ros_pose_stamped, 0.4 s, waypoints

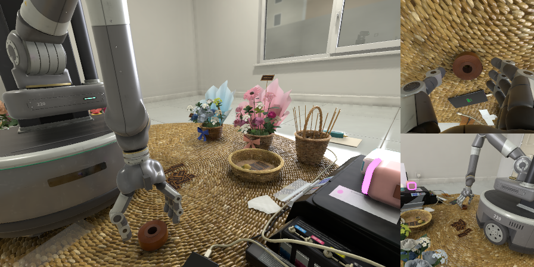R 466 109 67, 9 -1 -100, 13 99 0, 100, tips 0 -63 176, 30 60 178, 0 61 178, -30 60 178. Camera 863 -30 430, -73 61 -31, 66 75 -6
pose: {position: {x: 0.4655, y: 0.1090, z: 0.0666}, orientation: {x: 0.064, y: 0.997, z: -0.004, w: 0.046}}
gripper: {position: 0.0998}
thumb: {thumb_x: 0.0000, thumb_y: -0.0625, thumb_z: 0.1760}
index: {index_x: 0.0303, index_y: 0.0602, index_z: 0.1780}
middle: {middle_x: 0.0000, middle_y: 0.0606, middle_z: 0.1779}
ring: {ring_x: -0.0303, ring_y: 0.0603, ring_z: 0.1780}

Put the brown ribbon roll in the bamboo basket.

pose: {position: {x: 0.4668, y: 0.1100, z: 0.0418}, orientation: {x: 0.062, y: 0.997, z: -0.003, w: 0.049}}
gripper: {position: 0.1001}
thumb: {thumb_x: 0.0000, thumb_y: -0.0629, thumb_z: 0.1760}
index: {index_x: 0.0303, index_y: 0.0606, index_z: 0.1780}
middle: {middle_x: 0.0000, middle_y: 0.0605, middle_z: 0.1786}
ring: {ring_x: -0.0303, ring_y: 0.0606, ring_z: 0.1780}
